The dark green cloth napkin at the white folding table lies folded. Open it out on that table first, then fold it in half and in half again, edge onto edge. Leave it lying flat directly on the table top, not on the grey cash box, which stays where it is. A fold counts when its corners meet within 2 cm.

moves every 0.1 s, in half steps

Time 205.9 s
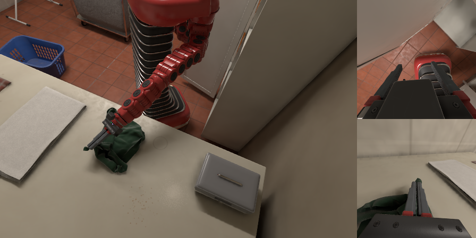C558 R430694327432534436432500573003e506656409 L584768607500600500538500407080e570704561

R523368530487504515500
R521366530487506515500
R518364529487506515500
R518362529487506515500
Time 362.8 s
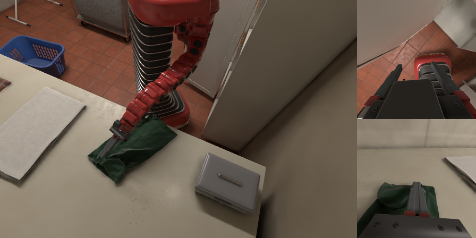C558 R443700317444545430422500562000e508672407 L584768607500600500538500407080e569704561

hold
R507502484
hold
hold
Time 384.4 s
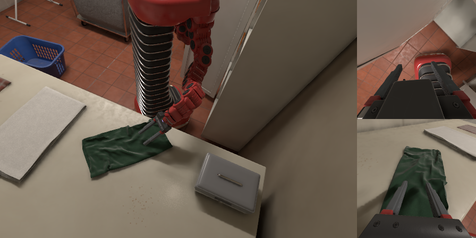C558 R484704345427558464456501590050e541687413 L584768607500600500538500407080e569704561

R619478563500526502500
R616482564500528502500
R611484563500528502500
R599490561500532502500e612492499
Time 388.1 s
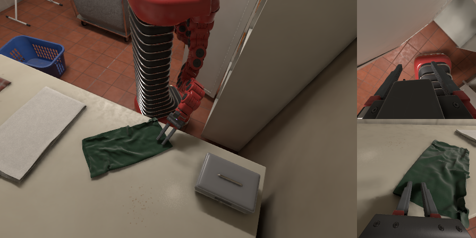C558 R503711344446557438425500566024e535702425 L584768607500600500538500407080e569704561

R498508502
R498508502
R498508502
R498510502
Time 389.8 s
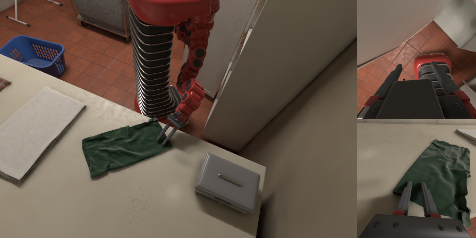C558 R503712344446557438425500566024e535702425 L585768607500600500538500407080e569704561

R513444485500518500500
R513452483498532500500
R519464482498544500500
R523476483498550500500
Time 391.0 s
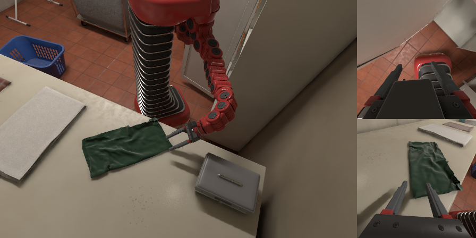C558 R513702339420557480476500597050e573669402 L584768607500600500538500408080e569704561

hold
R506492507
hold
hold
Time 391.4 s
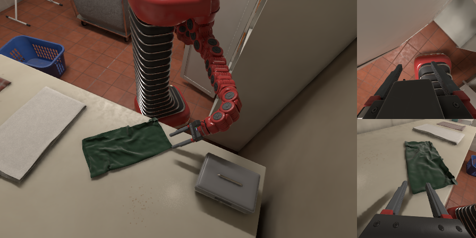C558 R516701341419556484480500598050e576666401 L585768607500600500538500407080e569704561

hold
R491504504500488500474
R483506506500476500500
R475506505500464500500
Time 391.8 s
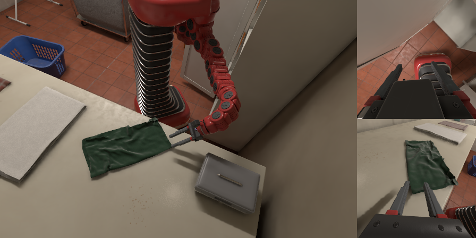C558 R515702341420557481477500597032e575670403 L585768607500600500538500407080e569704561

R468496505498454502500e430592566
R468492503496448503500e398586570
R470490502497444505500e370578570
R474490501499442504500
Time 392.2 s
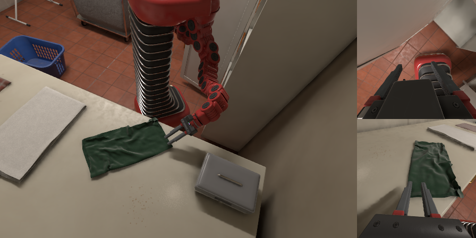C558 R510703342426558465458501591024e561684413 L585768607500600500538500407080e569704561

R478496501501442504500
R478506505503442504500
R481510506502444502500
R481510506502444502500
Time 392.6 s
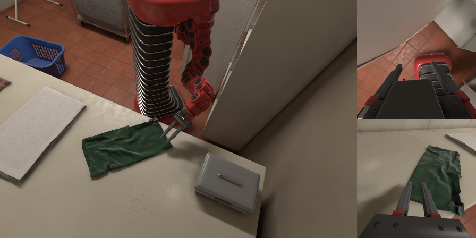C558 R507702342440556442430500572024e539691422 L584768607500600500538500408080e569704561

R483510506502444500500
R483520508500452500500
R481536508500466498500e428540546
R480544510
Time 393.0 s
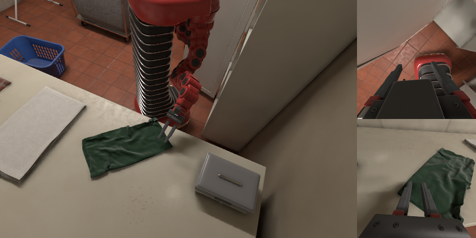C558 R504705343456556430415499552024e523695430 L584768607500600500538500407080e569704561

R485534507
hold
hold
hold
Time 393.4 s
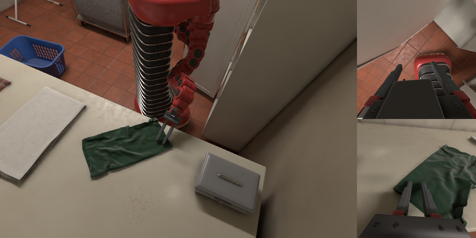C558 R503710344459556428413500549024e521699432 L585768607500600500538500407080e569704561

hold
hold
R498500502
R498502502
R498504500
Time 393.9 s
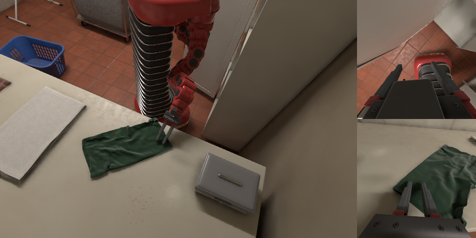C558 R503710344459556428413500549024e520699433 L585768607500600500538500407080e569704561

R498506500
R498508500
R498508502
R498508502
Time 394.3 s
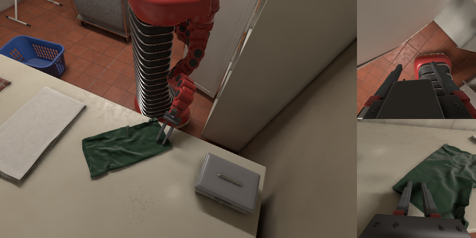C558 R503711344459556428413500549024e520700433 L584768607500600500538500407080e569704561

R498508502
R498508500
R498508500
R498498500
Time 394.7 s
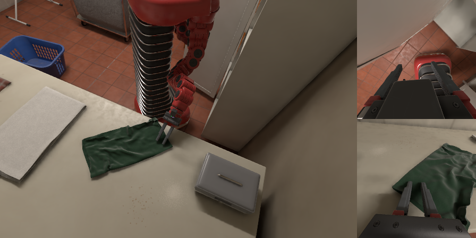C558 R503712344459556428413500549024e520701433 L584768607500600500538500407080e569704561

hold
hold
hold
hold
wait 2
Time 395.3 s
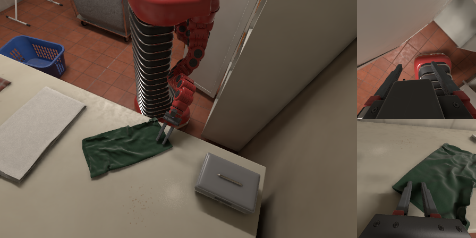C558 R503712344459556428413500549024e520700433 L584768607500600500538500407080e569704561

R498500502
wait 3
R500500480500510500500
R502500461500520498500
R505500444500530498500
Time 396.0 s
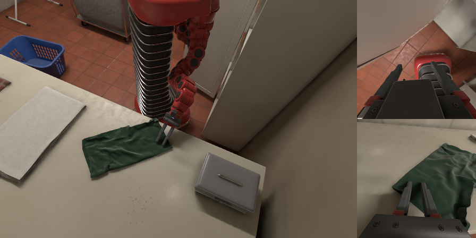C558 R503712342457556429415500552024e523700431 L584768607500600500538500407080e569704561

R505500436498534498500
R505500434498536500500
R501500436498536500500
R497502439500536500500e629442416
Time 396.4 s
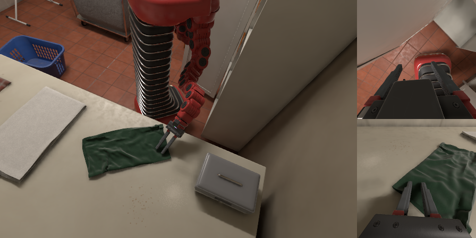C558 R502712331445556438426501567024e539694419 L585768607500600500538500407080e569704561

R496504444500536500500e622430411
R499506445502532502500e604416411
R503506446502528502500e578404414
R509502453501518504500
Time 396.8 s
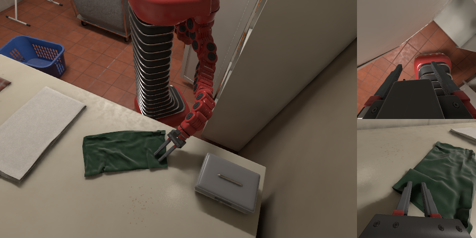C558 R500712324434557450440501580025e555682405 L585768607500600500538500407080e569704561

R510500467500508502500
hold
hold
R501500496
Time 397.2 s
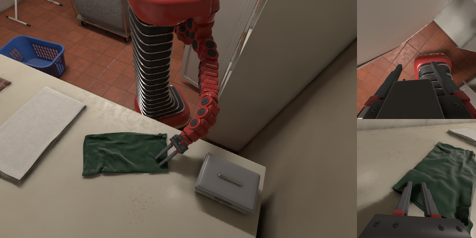C558 R502712320432556453443500582024e558676400 L585768607500600500538500408080e569704561

hold
hold
hold
R500478510500500500532
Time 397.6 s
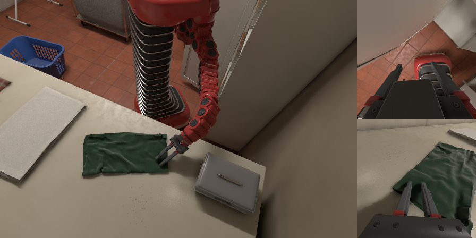C558 R502712319432556453443500582024e558675400 L585768607500600500538500407080e569704561

R505456522500502500500
R510448539500514500500
R515452554500530500500
R519462570500542500500
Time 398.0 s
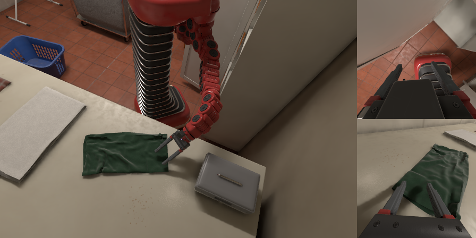C558 R503707323431556455446500584056e561674402 L585768607500600500538500407080e569704561

R523472583500548500500
R526478597500550502500
R531484608499550504500
R531488608499548506500
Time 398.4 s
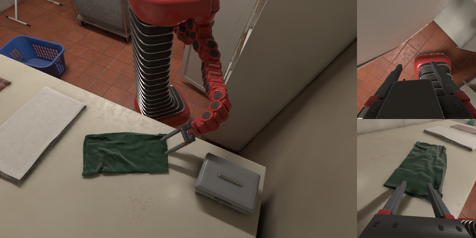C558 R507703336421556474469500595056e568675403 L585768607500600500538500407080e569704561

R529494598499542506500
R521498569501530504500
R511498541
hold
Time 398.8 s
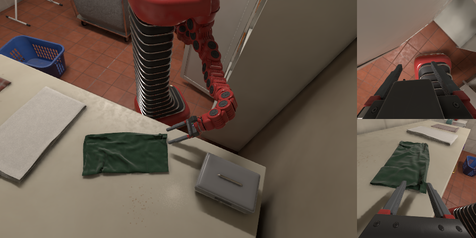C558 R511703348417553486484500599056e574677405 L585768607500600500538500407080e569704561

R498498509500506500500
hold
hold
hold
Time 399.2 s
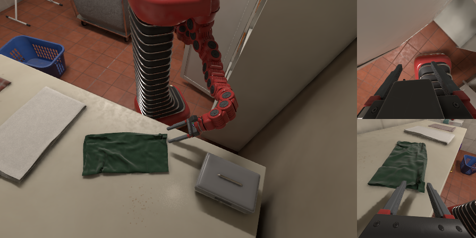C558 R512702349416553489487500599056e574677404 L585768607500600500538500407080e569704561

R498498502500500500460
R498498502500500500460
R498498502500500500460
R498498500500500500460
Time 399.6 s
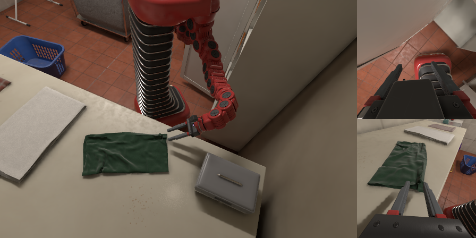C558 R512702349416553489488500599036e574677404 L585768607500600500538500407080e569704561

R498498500500500500471
hold
hold
hold
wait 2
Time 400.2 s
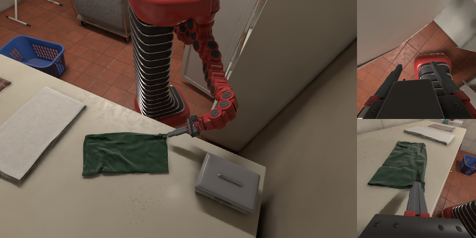C558 R512702349416553489488500599000e575677404 L585768607500600500538500407080e569704561

R482504492502500500500
R465510481504500501500e481476475
R447518470508502500500e464452463
R442524465508502500500
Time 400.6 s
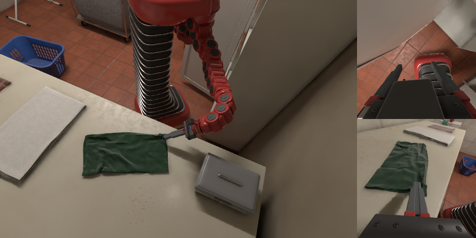C558 R507705346415553492489497599000e572674402 L585768607500600500538500407080e569704561

R453532469
R467536480
R483530489
R491516496
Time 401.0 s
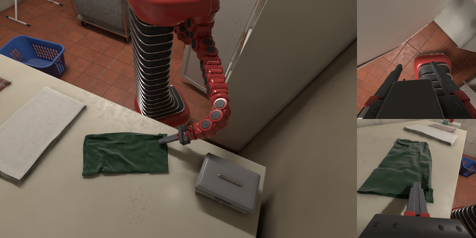C558 R502710343415552493489495599000e567668397 L584768607500600500538500408080e569704561

hold
hold
hold
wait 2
R498500500
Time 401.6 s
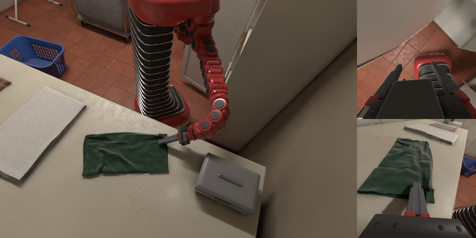C558 R502710343415553493489496599000e566668397 L585768607500600500538500407080e569704561

R498504500
R498506500
R496508503
R496508503
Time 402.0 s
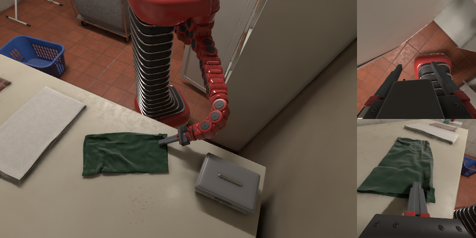C558 R502711343415553493489496599000e566668397 L585768607500600500538500407080e569704561

R498508502
R498508502
R498508502
R498498502
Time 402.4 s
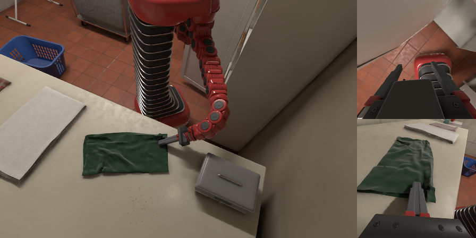C558 R502712343415553492489496599000e566669397 L585768607500600500538500407080e569704561

hold
hold
hold
hold
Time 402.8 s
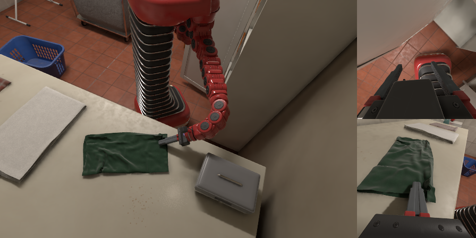C558 R502712343415553493489496599000e566669397 L585768607500600500538500407080e569704561

hold
hold
hold
R496500503
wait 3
R497500515502500500540
R496500527502500500540
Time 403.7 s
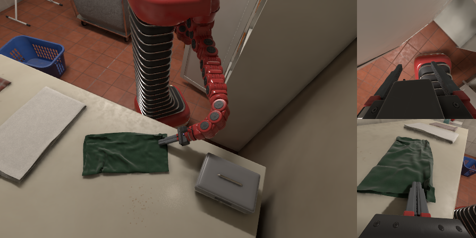C558 R502712344415553493489495599008e566669397 L584768607500600500538500408080e569704561

R496500538502500500540
R493500536500500500533
R495498526
R495500513
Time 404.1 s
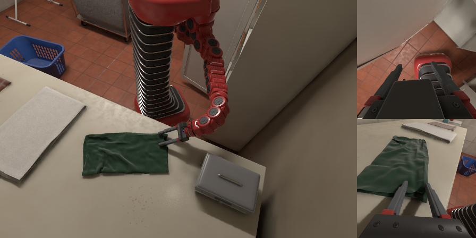C558 R501712348416553493489496599048e569674401 L585768607500600500538500407080e569704561

hold
hold
R497500505
hold
hold
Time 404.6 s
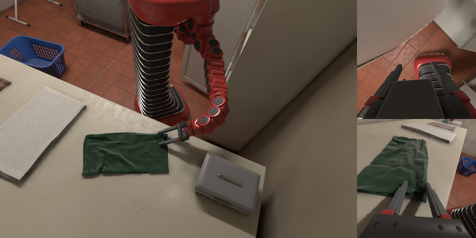C558 R501712349415553493489496599048e569674402 L585768607500600500538500407080e569704561

hold
R511476504496502499508
R526454507492502500500
R547442509492500500500
R558446512494498499500
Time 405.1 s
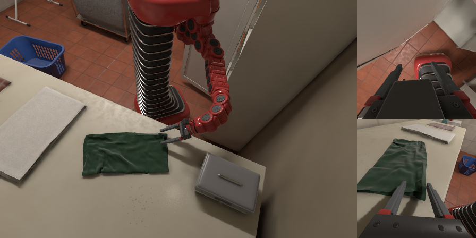C558 R505707349416553491489499599056e572673404 L584768607500600500538500407080e569704561

R547466511
R528480506500498500500
hold
hold
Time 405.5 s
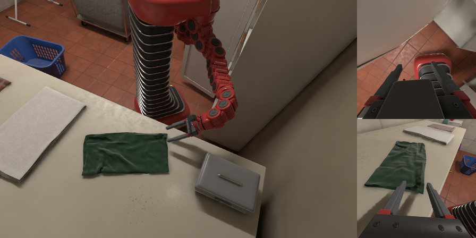C558 R511703350416553490488500599056e576673406 L585768607500600500538500407080e569704561

hold
hold
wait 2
R470494492500490500472
R441488482500480500500
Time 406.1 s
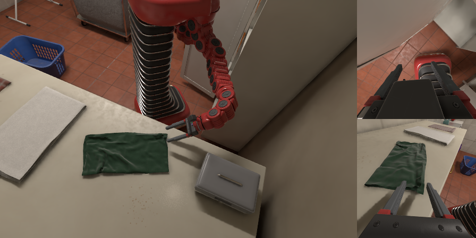C558 R510703350416553489487500599056e576672406 L585768607500600500538500407080e569704561

R408482470500468500500
R387476460498458500500e421490531
R373474457498452498500e399492533
R364474455496450499500e382500531
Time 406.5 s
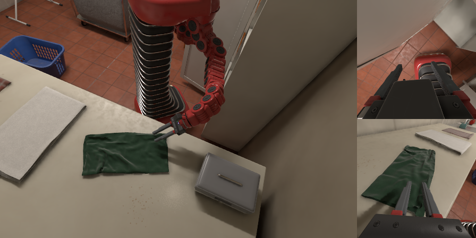C558 R493700344420554472466499594028e565671409 L585768607500600500538500407080e569704561

R360476456496452501500e377500526
R358484456495458505500
R356494459493464506500
R357504460493468506500
